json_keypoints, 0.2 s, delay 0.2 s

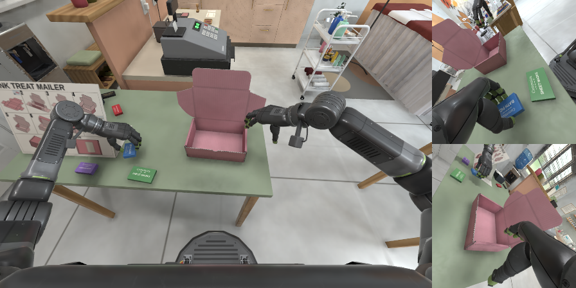R 460 -160 162, 20 3 -98, 55 82 14, 96, tips 15 -12 123, 21 103 125, 4 106 125, -13 106 122, -27 101 104. L 460 349 65, 1 -4 -100, -21 98 -4, 40, tips 16 -14 124, 21 -70 125, 4 -70 125, -12 -69 122, -27 -65 109. Base. Head 0 52. Camera 78 0 602, 60 0 -80, 0 -100 0
{"right": {"points": [435.3, -163.8, 279.9, 427.9, -207.9, 154.3, 491.6, -112.3, 170.6], "thumb": [15.1, -12.0, 123.1], "index": [20.7, 102.5, 125.3], "middle": [4.2, 106.4, 125.3], "ring": [-12.6, 106.3, 122.0], "little": [-27.2, 100.8, 104.1]}, "left": {"points": [459.8, 353.5, 184.9, 454.1, 378.7, 63.9, 466.7, 319.7, 66.1], "thumb": [15.7, -14.4, 124.5], "index": [20.8, -69.9, 125.3], "middle": [3.8, -69.8, 125.5], "ring": [-12.5, -69.0, 122.1], "little": [-27.1, -65.2, 109.3]}, "base": [0.0, 0.0, 0.000], "head": [-0.001, 0.902]}

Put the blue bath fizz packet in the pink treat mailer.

{"right": {"points": [435.5, -163.4, 279.8, 428.2, -207.4, 154.2, 491.9, -111.9, 170.6], "thumb": [15.3, -12.1, 123.1], "index": [21.2, 105.8, 124.0], "middle": [4.2, 106.3, 125.3], "ring": [-12.4, 105.6, 121.8], "little": [-28.0, 103.7, 102.3]}, "left": {"points": [462.7, 335.5, 210.9, 457.1, 353.0, 90.1, 469.7, 309.1, 91.8], "thumb": [15.7, -27.8, 122.7], "index": [20.7, -62.6, 123.6], "middle": [4.0, -65.0, 124.1], "ring": [-12.2, -66.7, 121.5], "little": [-27.1, -65.1, 109.3]}, "head": [0.001, 0.901]}
